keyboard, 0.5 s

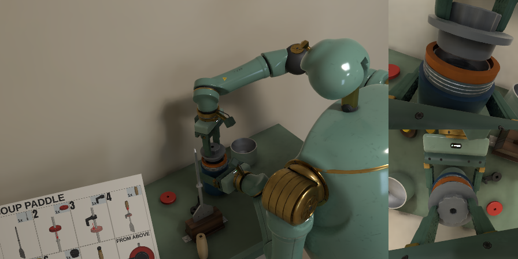R -53 1053 1342, 0 100 0, -49 0 -87, 47. L -58 1147 1349, -69 15 71, 72 0 69, 90. Base. Camera 1223, -6 59 81, 99 10 0

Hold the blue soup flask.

R> d1 f1 x20 L> d1 r1 s1 x18
